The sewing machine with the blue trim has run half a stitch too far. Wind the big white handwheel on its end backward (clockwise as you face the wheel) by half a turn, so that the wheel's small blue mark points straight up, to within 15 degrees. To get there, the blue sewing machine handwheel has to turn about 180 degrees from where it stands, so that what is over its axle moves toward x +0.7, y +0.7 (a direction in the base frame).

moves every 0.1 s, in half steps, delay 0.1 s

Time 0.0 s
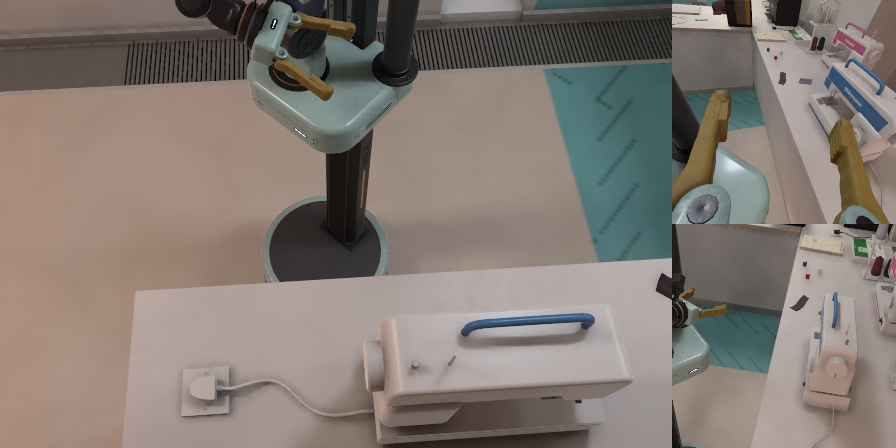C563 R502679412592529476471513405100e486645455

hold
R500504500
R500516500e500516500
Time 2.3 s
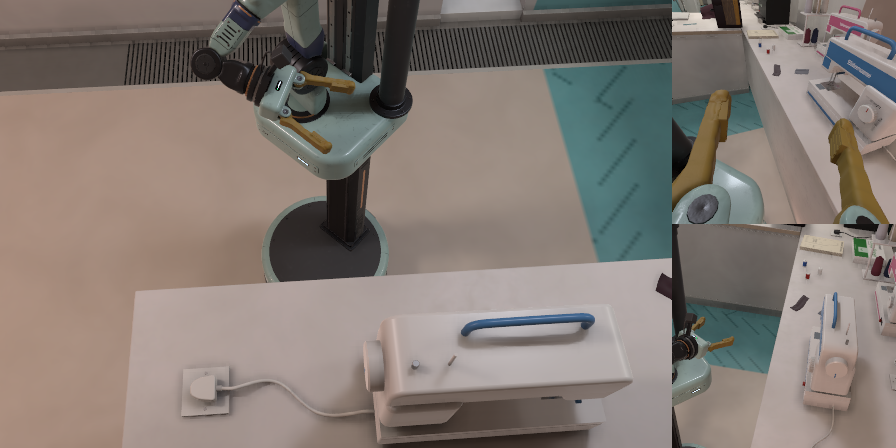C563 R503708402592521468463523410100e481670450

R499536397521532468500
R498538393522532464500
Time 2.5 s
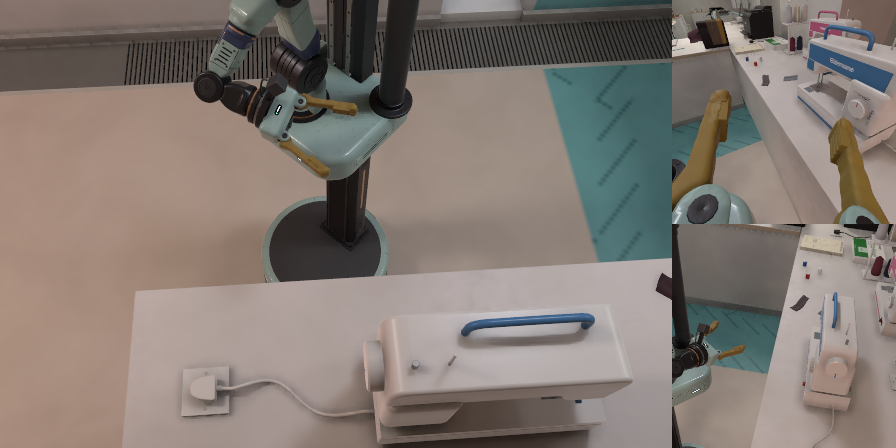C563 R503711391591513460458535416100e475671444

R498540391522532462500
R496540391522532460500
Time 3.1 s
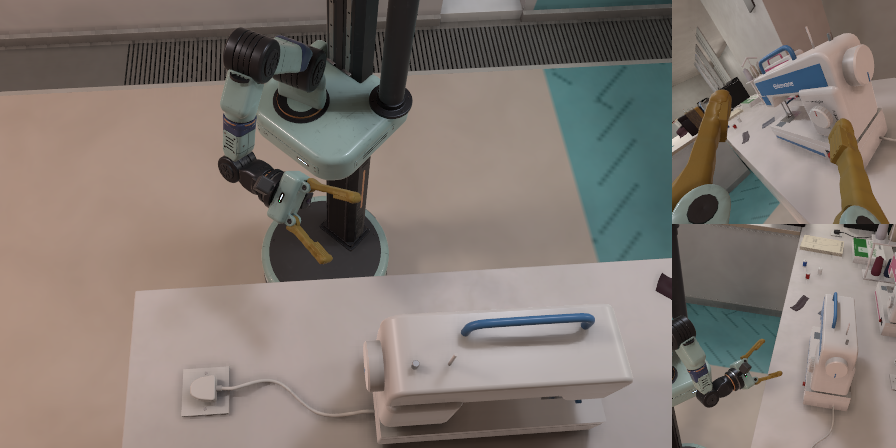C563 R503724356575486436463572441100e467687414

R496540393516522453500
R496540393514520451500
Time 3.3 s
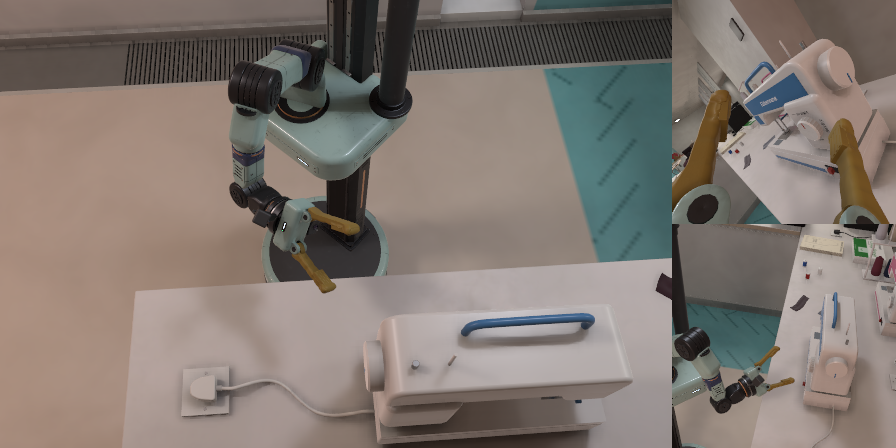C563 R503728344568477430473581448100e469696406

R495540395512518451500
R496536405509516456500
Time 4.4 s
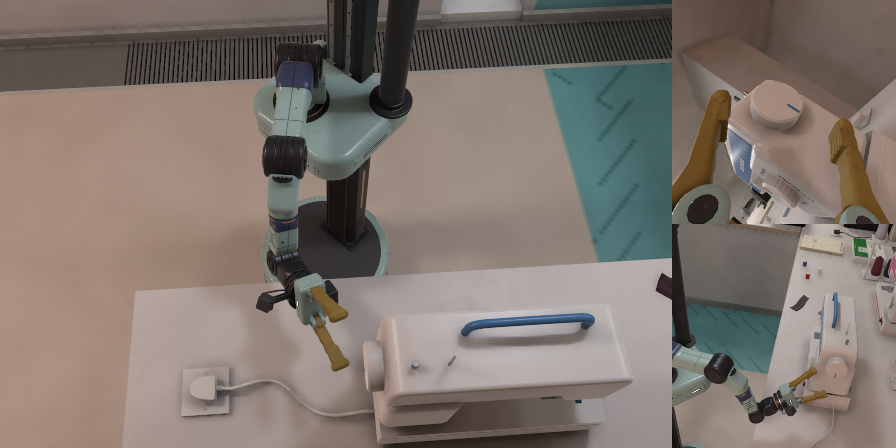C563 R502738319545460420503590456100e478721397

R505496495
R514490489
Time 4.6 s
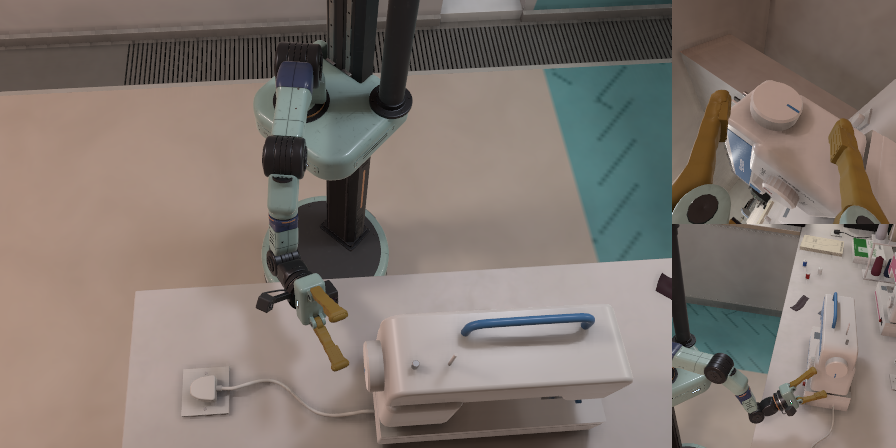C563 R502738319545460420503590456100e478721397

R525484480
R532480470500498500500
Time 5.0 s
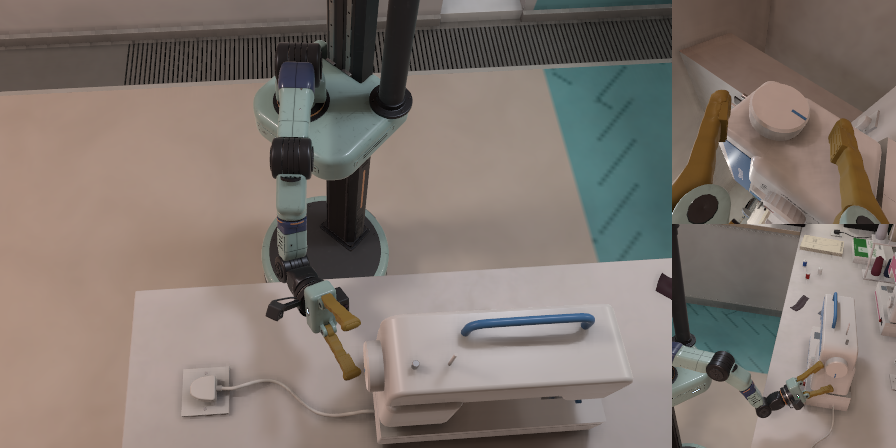C563 R509733313546459421504590456100e482722396

R525480467498500502500
R522484472
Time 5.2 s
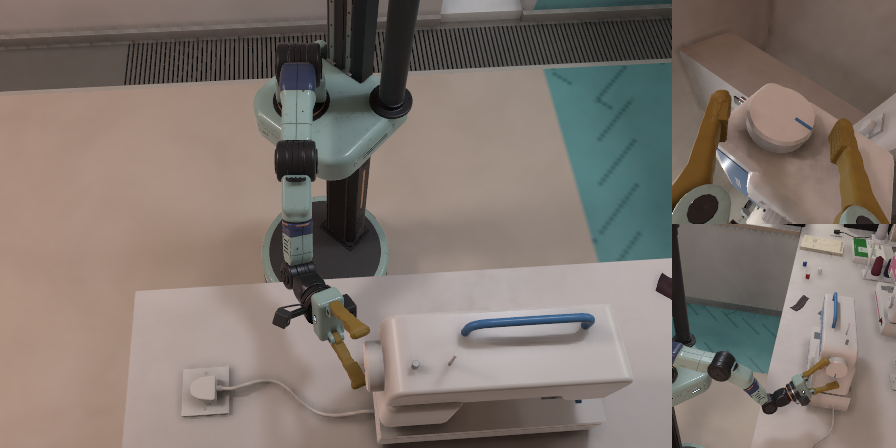C563 R512731309546459422503589455100e483725396

R515488479
R508492487
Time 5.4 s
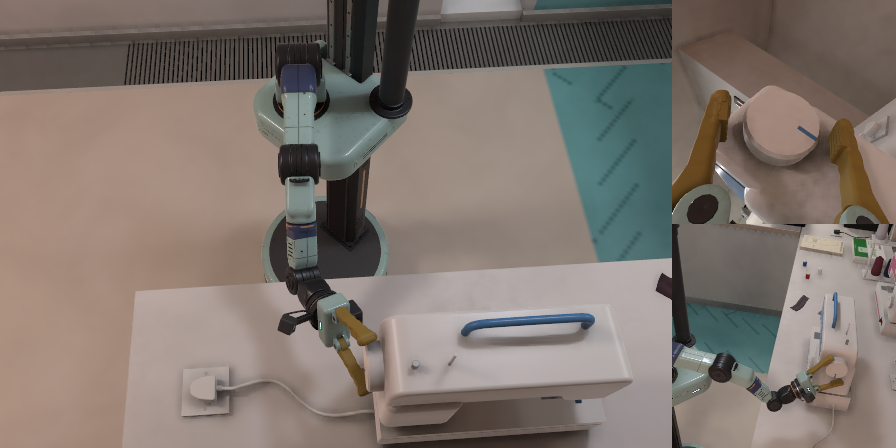C563 R513730307546459422503589455100e484726396

R501496494500500500500
hold
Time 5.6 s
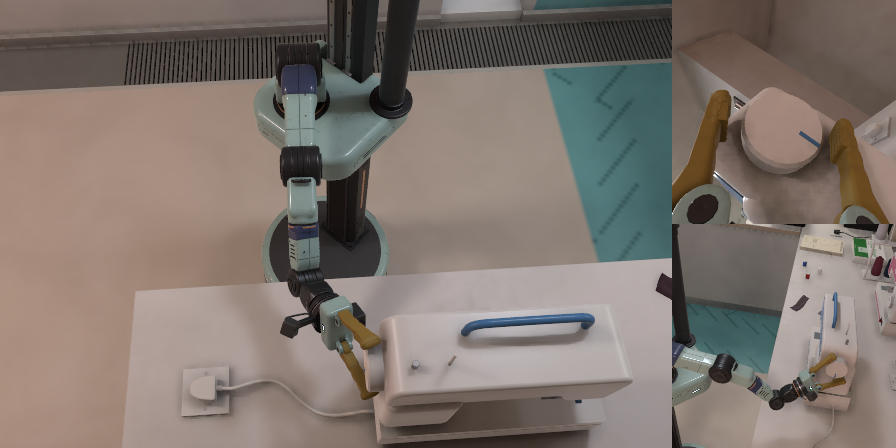C563 R514729306547459422503589455100e485728397

hold
R500500500500500500460
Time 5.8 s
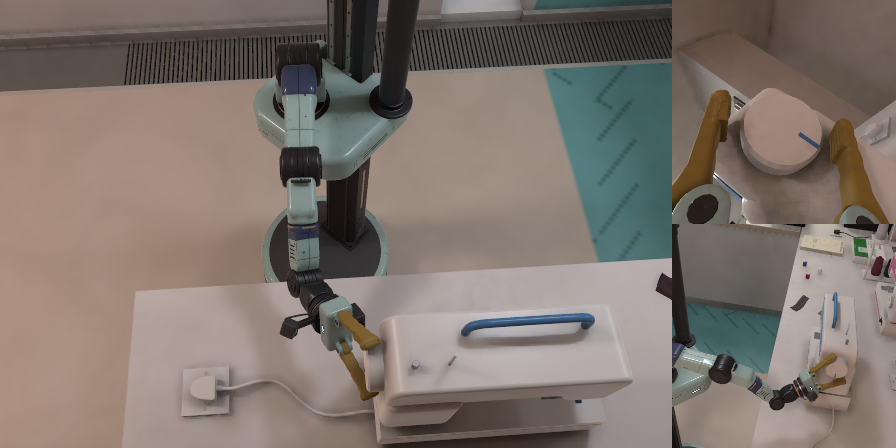C563 R514729306546459422503589455100e484728397

R500500500500500500460
R500500502500500500460
hold
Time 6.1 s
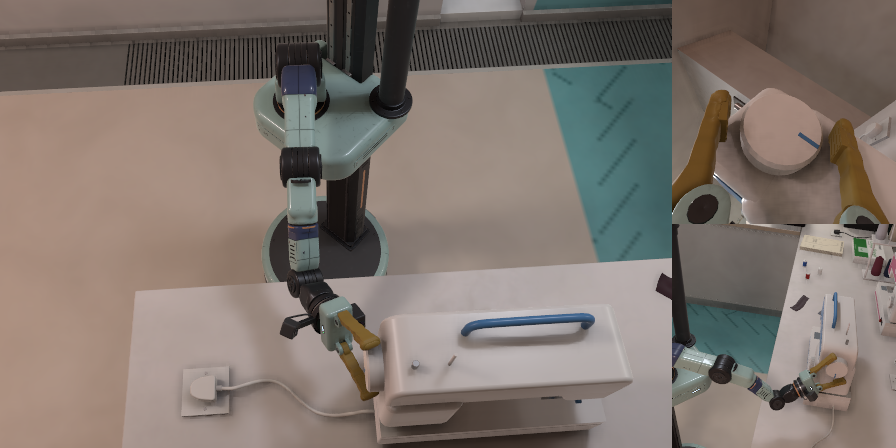C563 R514729306546459422503589455095e485728397

R500498500500500500460
R500498500500500500490
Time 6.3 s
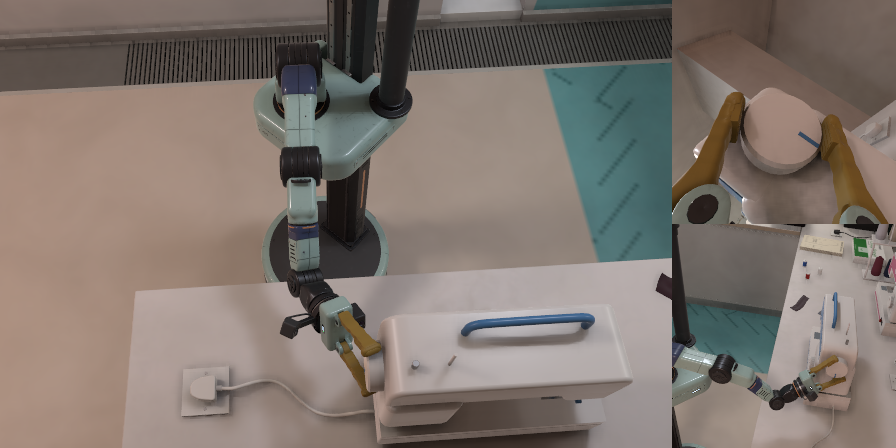C563 R514729306546459421503589455076e485728397

R500498500500500500490
R500498500500500500490
hold
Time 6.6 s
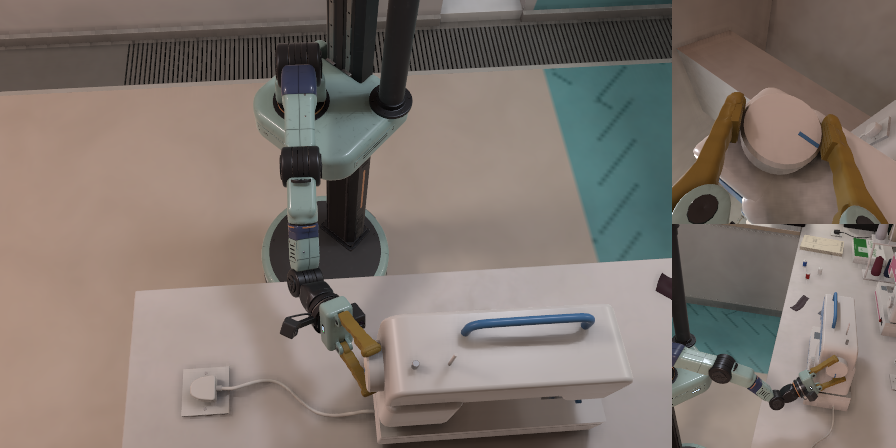C563 R514729306546459421503589455076e485728397

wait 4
R500500498508500501500
R500502498518500501500
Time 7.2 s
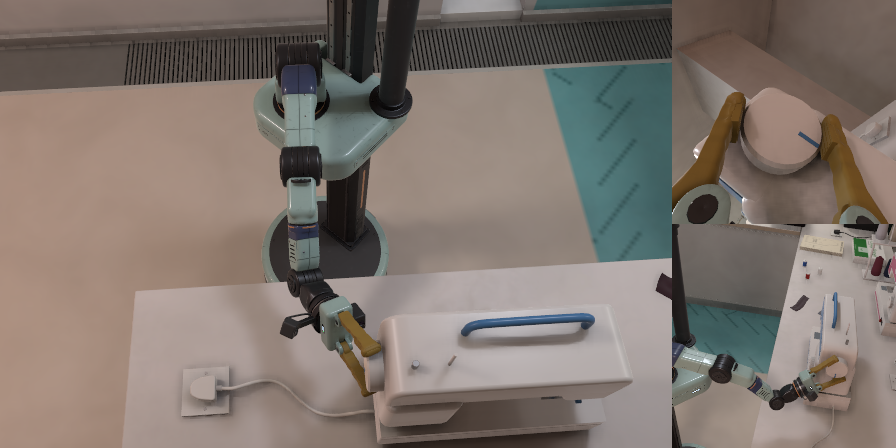C563 R514729306546460421503590456076e485728397

R501504496535500502500
R501506496549498504500
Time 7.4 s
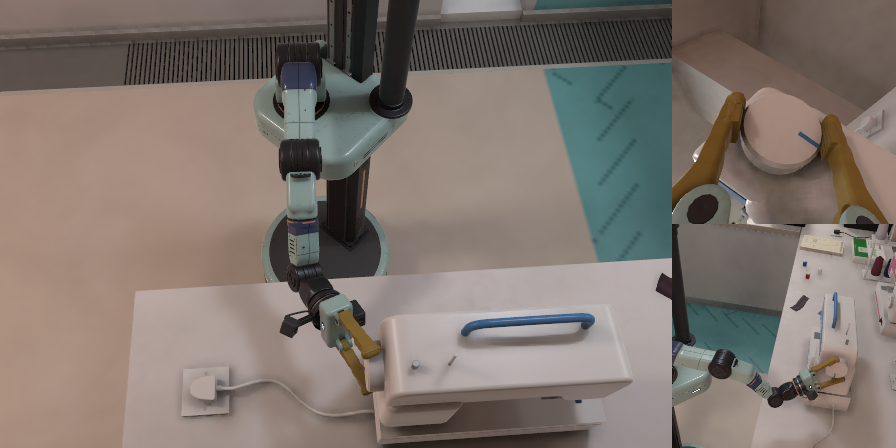C563 R514730306547467418502593464076e484723396

R501506496558498505500
R502508498560500504500
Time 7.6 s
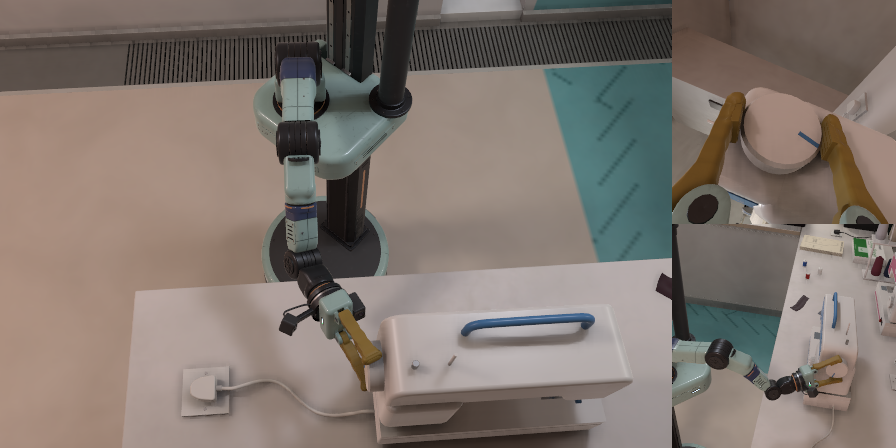C563 R514730306548491413500600490076e484707399

R502508498553500503500
R504508499545500503500
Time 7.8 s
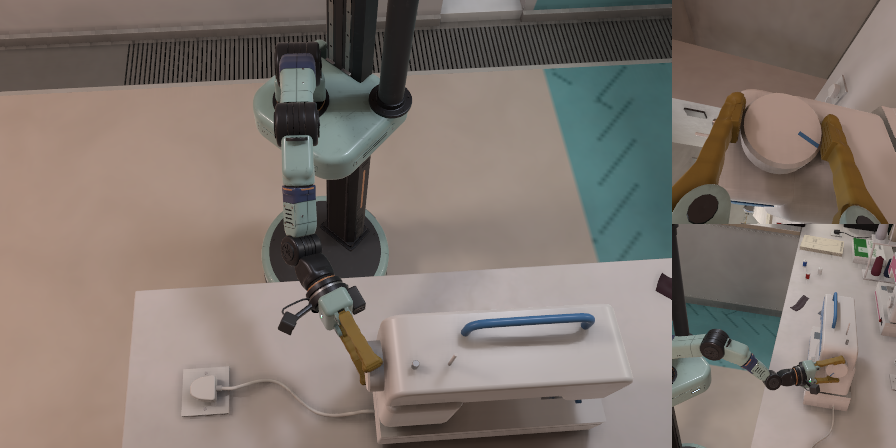C563 R514731306548511413499599511076e484701402

R502506500537500502500
R502506500527502502524
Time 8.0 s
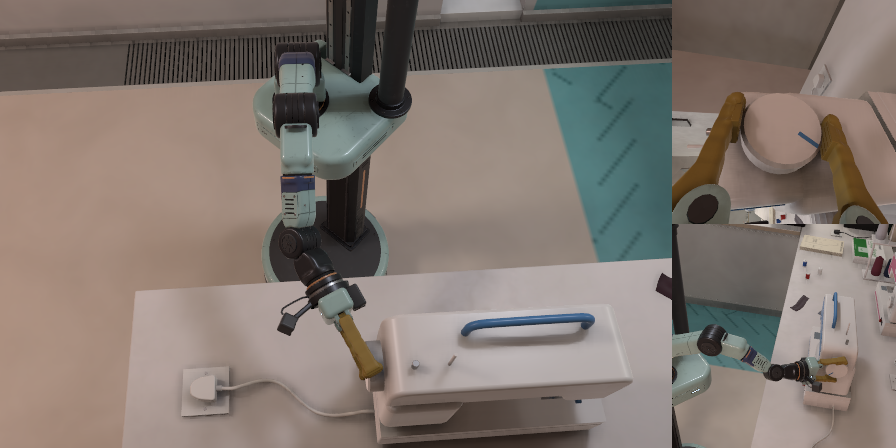C563 R514732306548521415498597523076e484699403

R502504498512502502500
R502502498504500499500
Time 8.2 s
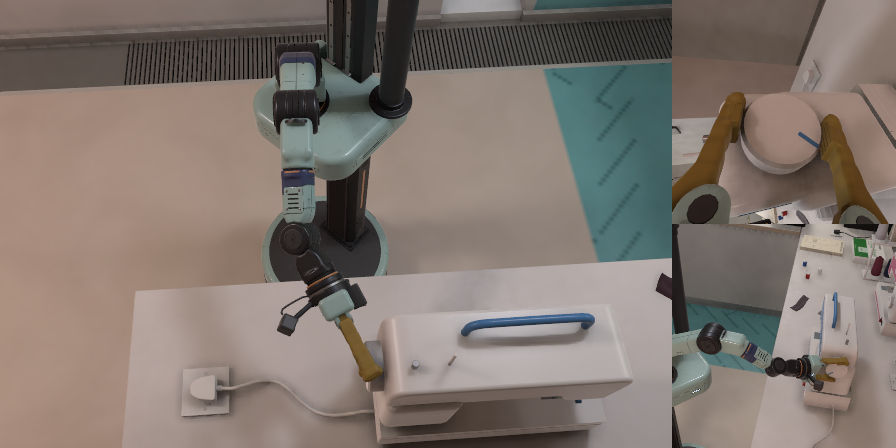C563 R514732306547529416497595532075e484698403

hold
hold
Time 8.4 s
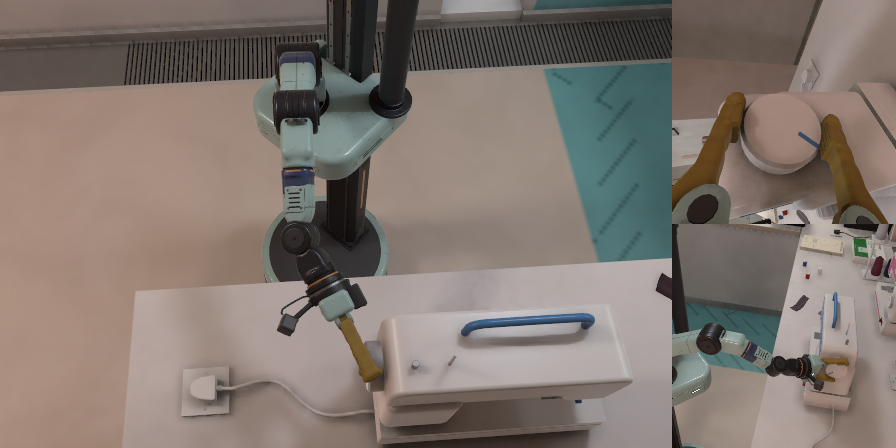C563 R514732306547529417497595532080e484698403

hold
R500498502496500501500
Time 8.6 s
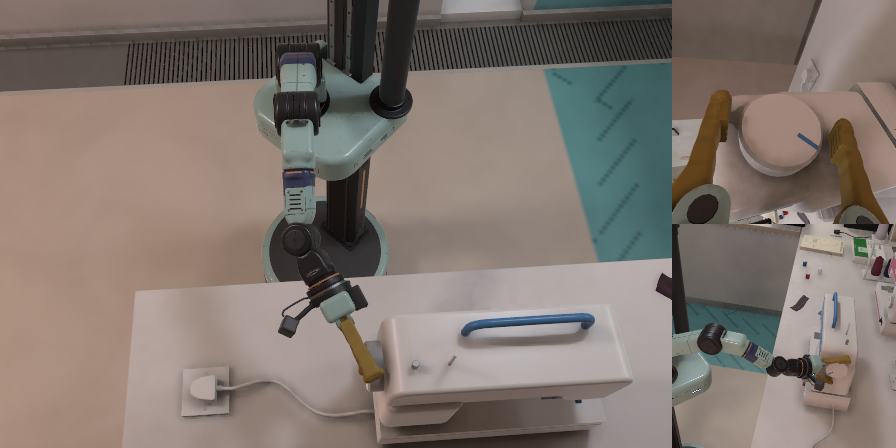C563 R514732306547529417498595532100e484699403

R500498502482498499500
R502496500465498496500
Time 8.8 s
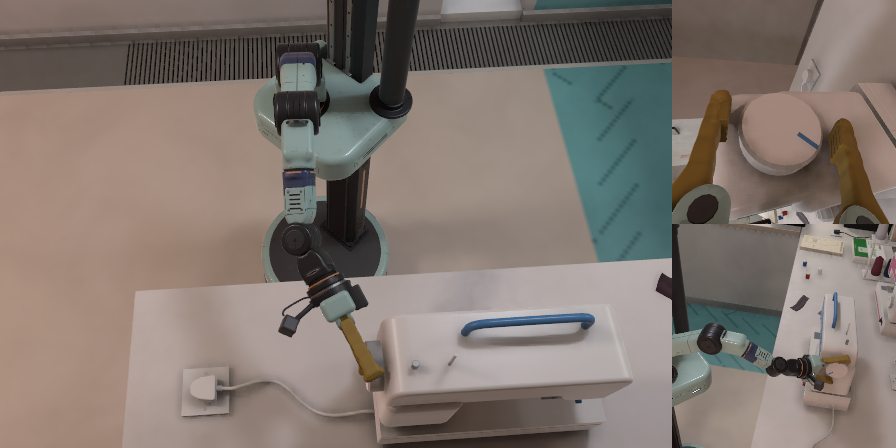C563 R514732306547527416497596529100e484698403

R500492498442500495500
R497490496422502495500
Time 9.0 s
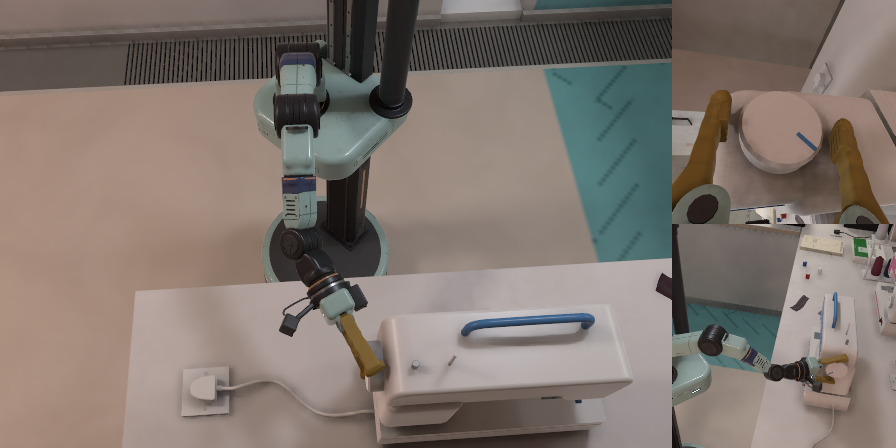C563 R515731306549507413500600507100e484702401

R494490499420504495500
R494492503434502495500
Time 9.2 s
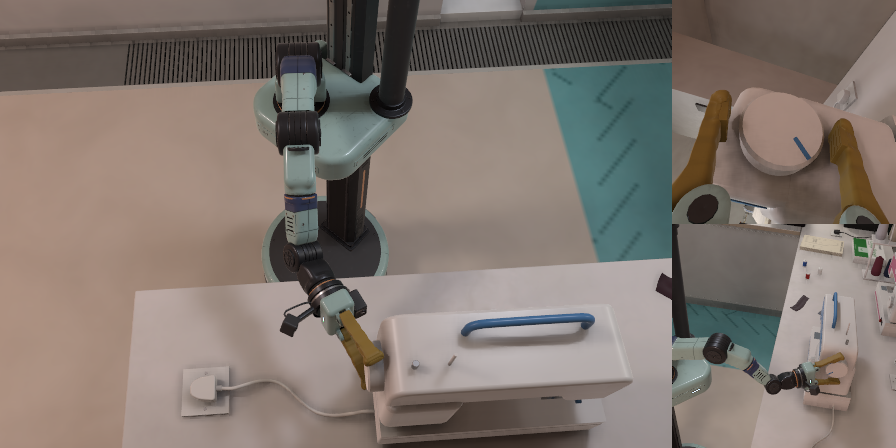C563 R514730305548486413501599484100e484707399

R499494504451500496460
R499496506471500497460
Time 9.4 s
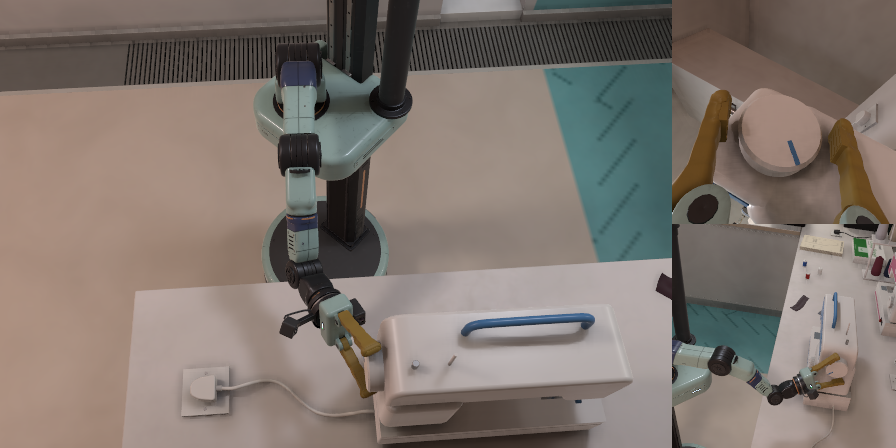C563 R514730305547463420503591460100e484725396

R501498504489500498460
R500498502
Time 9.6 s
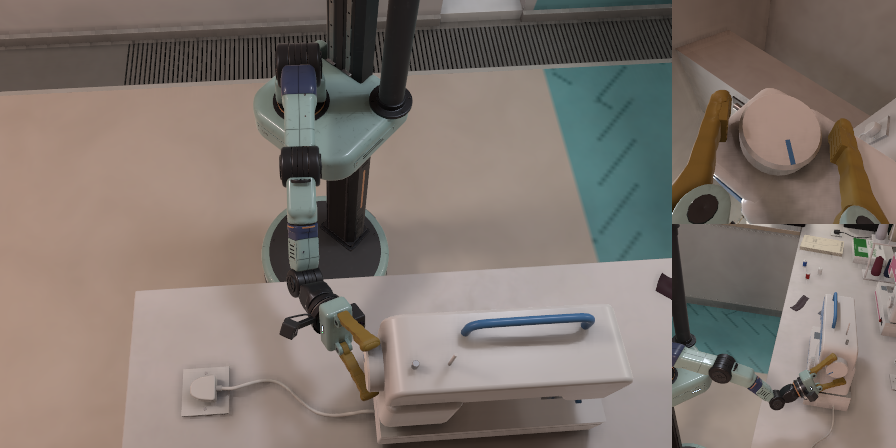C563 R514729306546459421503589455100e484728396

R500500502500500500460
R500500500500500500460
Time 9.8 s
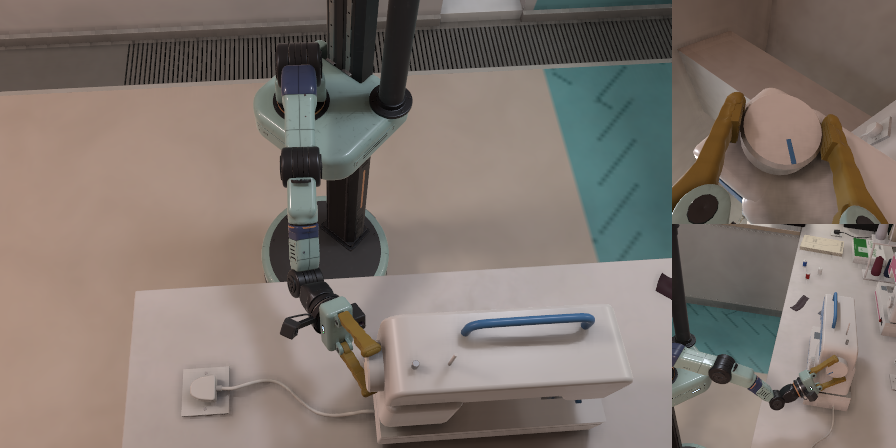C563 R514729306546459422504589455075e485728397

R500500500502500502490
R500500500508500501490
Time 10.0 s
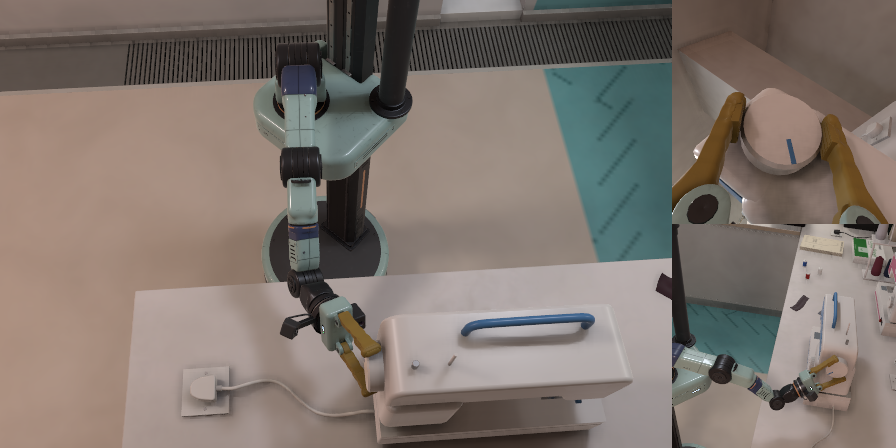C563 R514729306546459421504590456075e485728397

R500502498519500503490
R500504498535500502500
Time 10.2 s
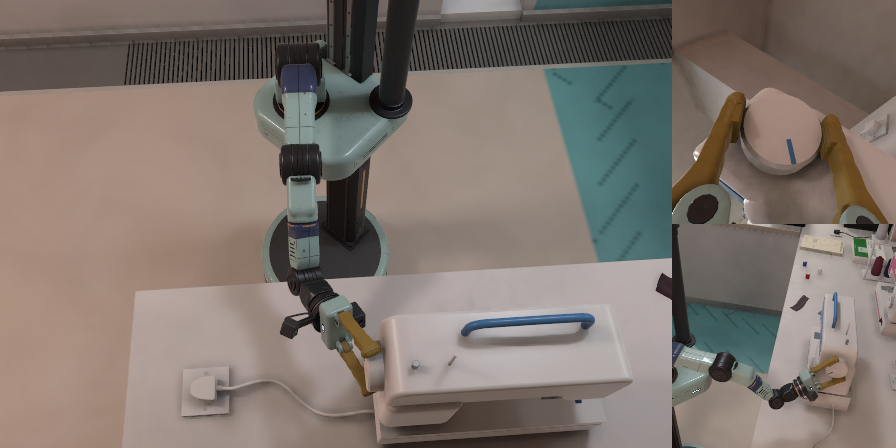C563 R514729306547462420503591459075e485726396

R501506496547500504500
R502506498556498505500
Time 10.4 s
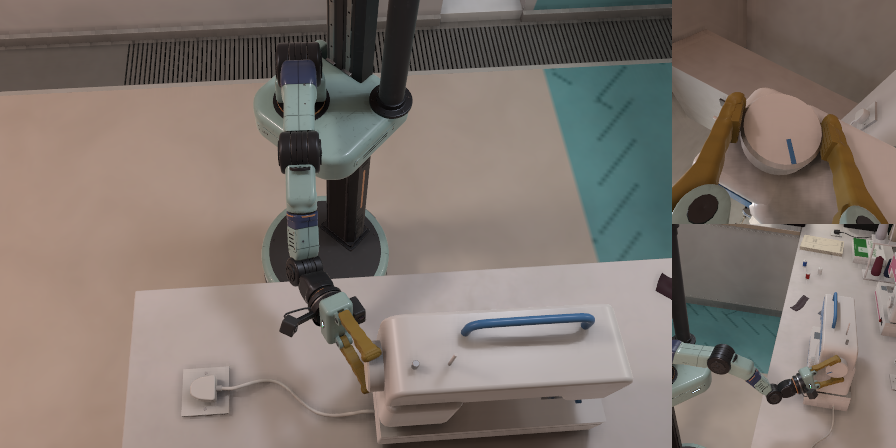C563 R514730306547480414502598479075e484712398

R502508498560498504500
R502508500554500505500
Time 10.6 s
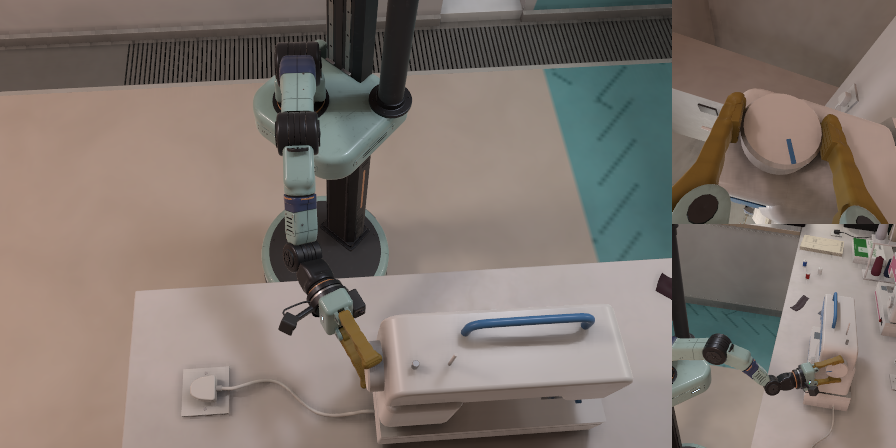C563 R514731306548501412500600502075e484704401

R502508500545500505500
R502506500535500504500
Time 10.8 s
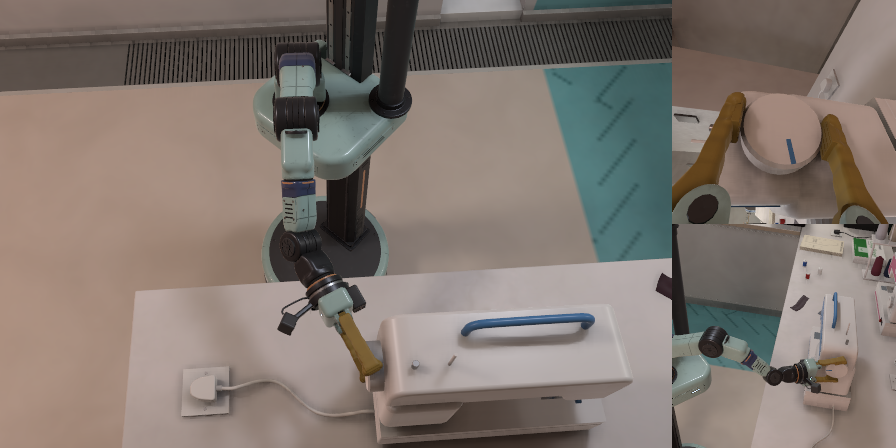C563 R514731306548518414499598520075e484699403

R502506500527500504525
hold
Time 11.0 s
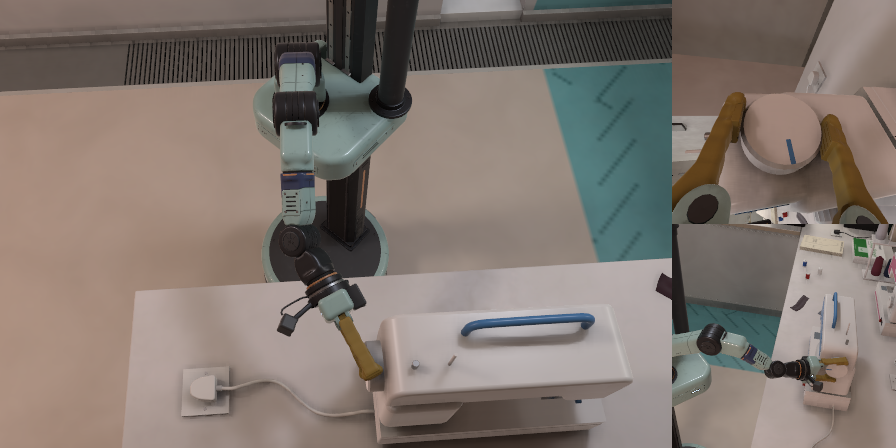C563 R514732306547527416498595530075e484698403

R502502500502500502500
hold
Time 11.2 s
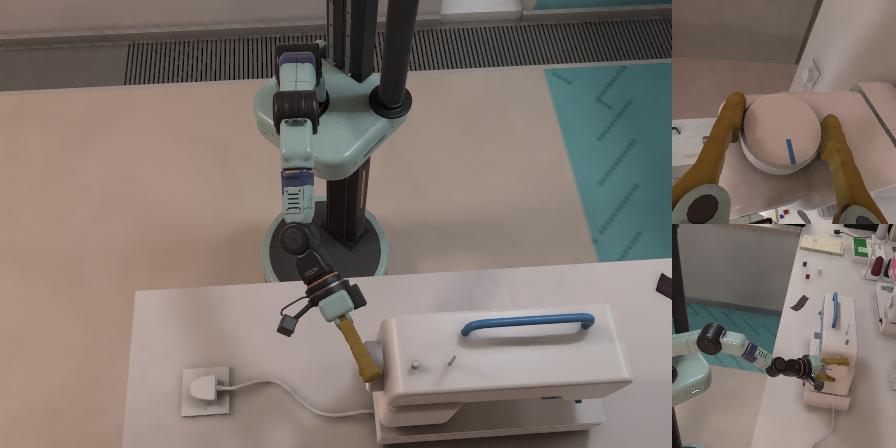C563 R514732306547529417498595532083e484698403

R502500498
R500500498500500500500
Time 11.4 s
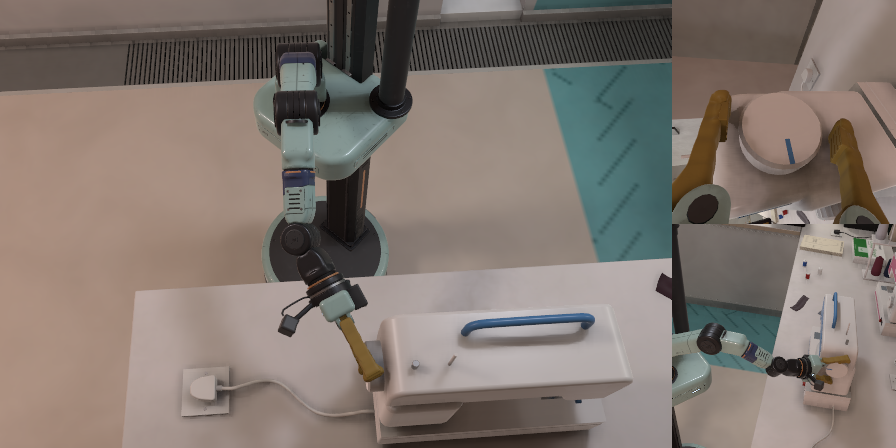C563 R514732306547529417498595532100e484699403

R500498500498500500500
R502498502484500499500
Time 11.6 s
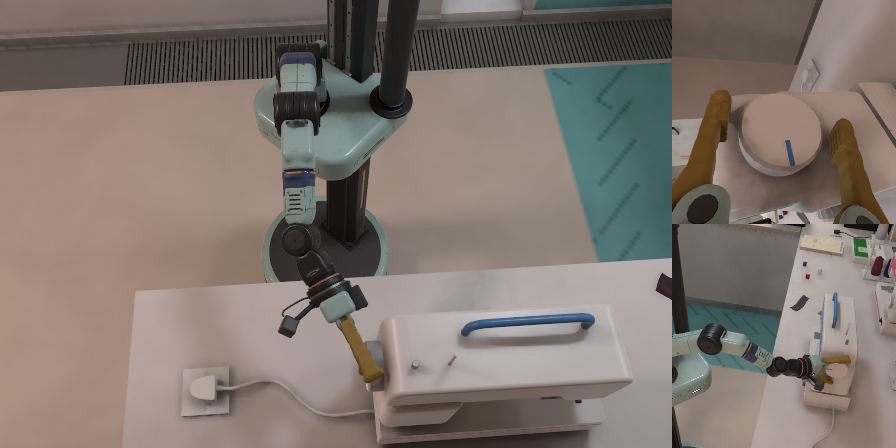C563 R514732306547529417497595531100e484699403

R502496502465498496500
R500492498440500496500
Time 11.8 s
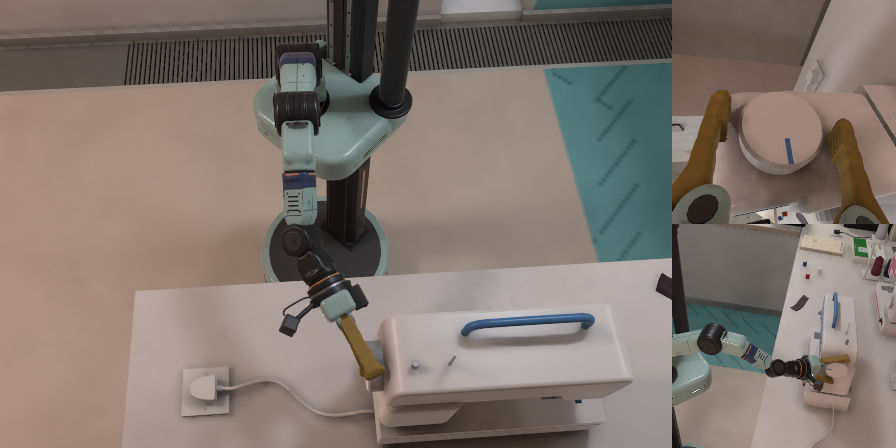C563 R515732306548522415498597524100e484699403

R495488497420502495500
R494490499420504495500
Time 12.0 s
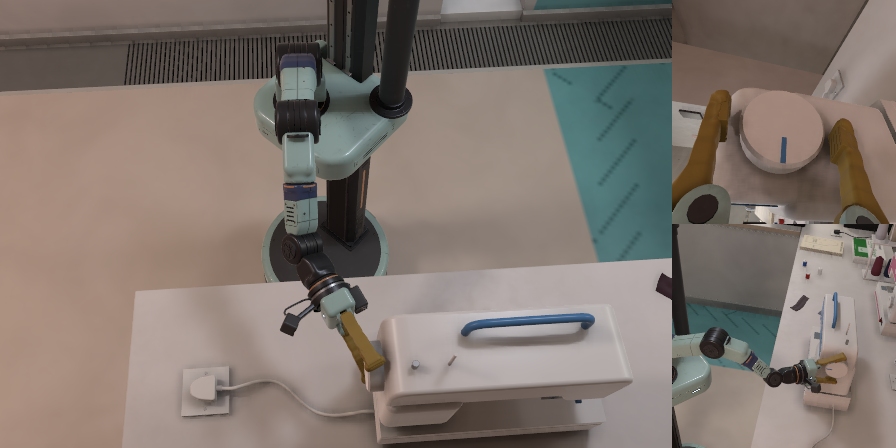C563 R515730306548492413501600491100e484707399

R494492501434502495500
R499494504451500496460
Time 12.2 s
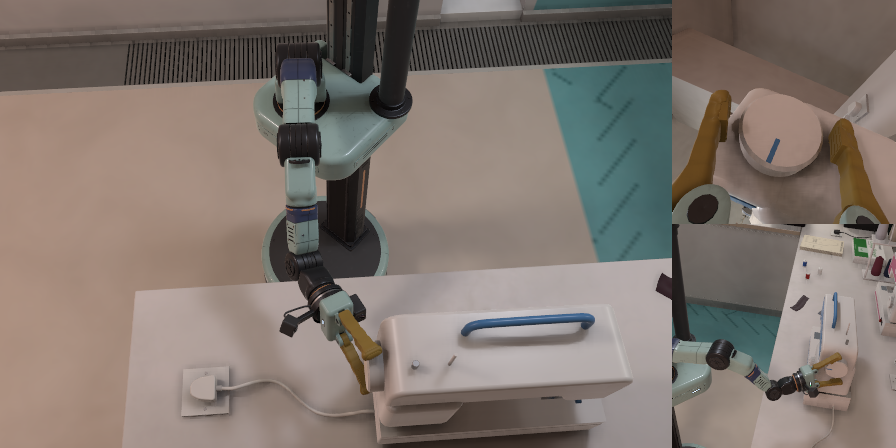C563 R514730305547470417502594467100e484719397

R499496506471500497460
R501498506489500498460
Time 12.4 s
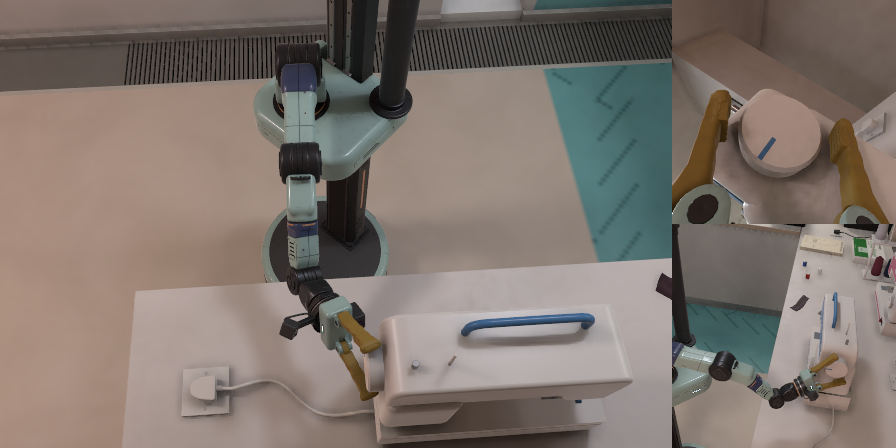C563 R514729306547461421503590457100e484725396

hold
R500500500500500500460
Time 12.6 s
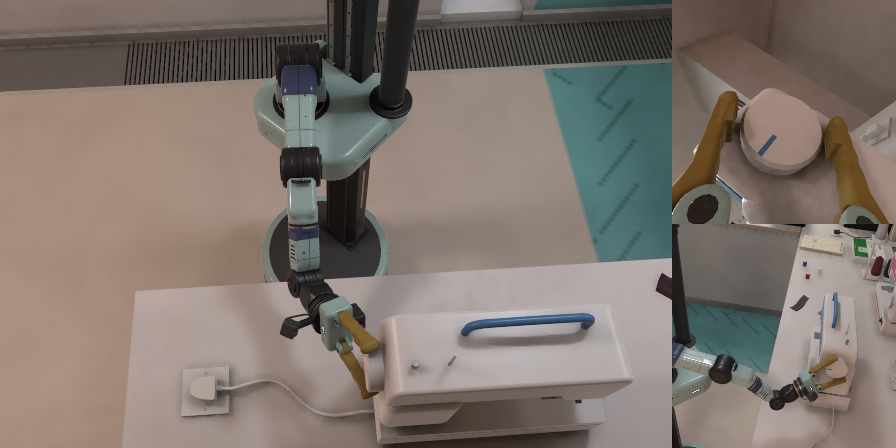C563 R514729306546459422503589455078e485729397

R500500500500500500490
R500500500502500502490
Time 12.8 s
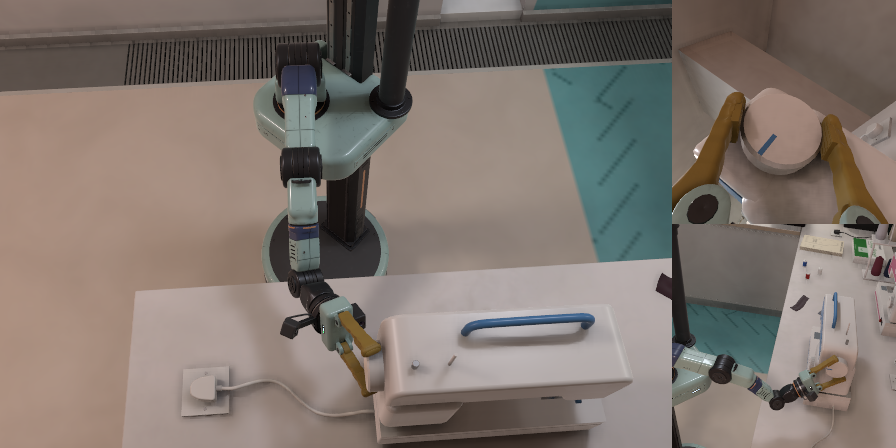C563 R514729306546459422503589455076e485729397

R500500498510500500490
R500502498519500503500
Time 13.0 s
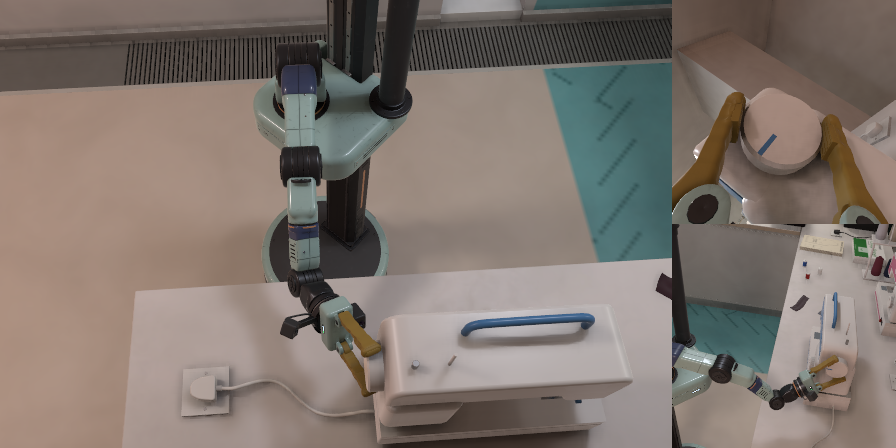C563 R514729306546461420503591458076e485726396

R499504496533500503500
R501506496547498504500
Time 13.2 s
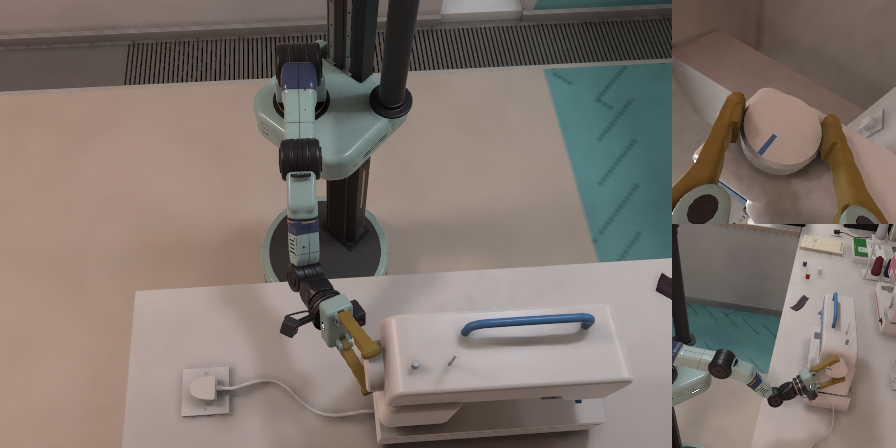C563 R514730306547467418503593464076e485723396

R501506496558498505500
R502508498560500504500
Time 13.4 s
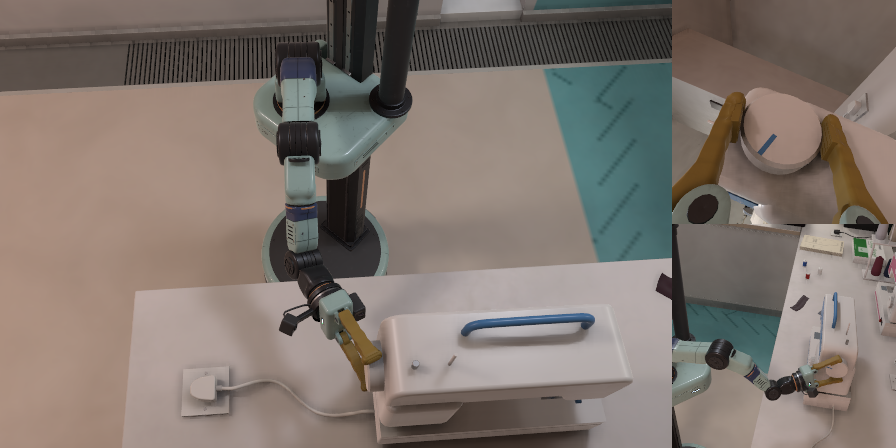C563 R514730306548491413501599490076e484708399

R502508498554500505500
R502508500547500504500
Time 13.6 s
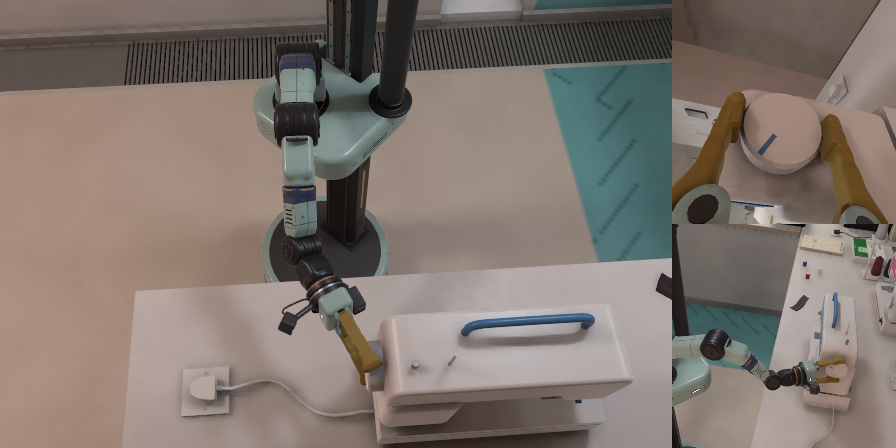C563 R514731306548510413499599511076e484701402

R502506500535500504500
R502506500525500502524
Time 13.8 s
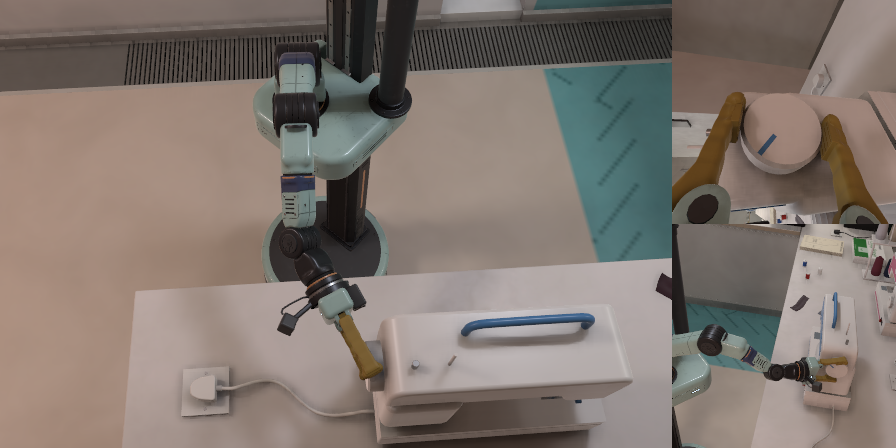C563 R514732306548524415498597526076e484699403

R502504498512500502500
R502502498504500501500
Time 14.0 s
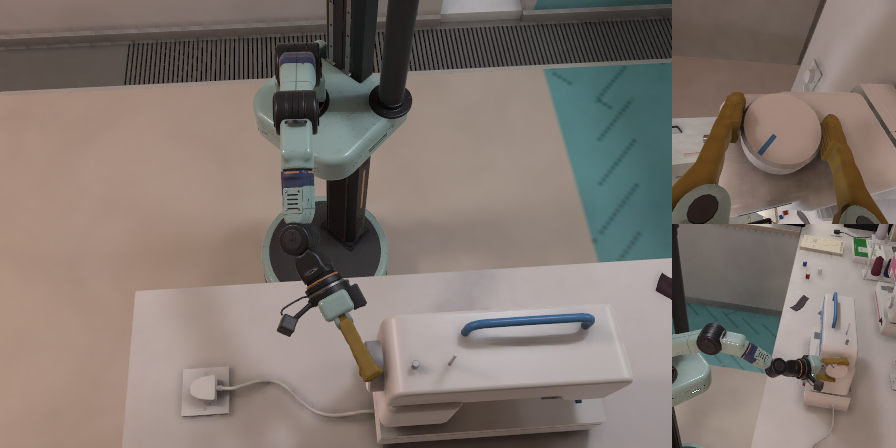C563 R514732306547529417498595531076e484698403

hold
hold
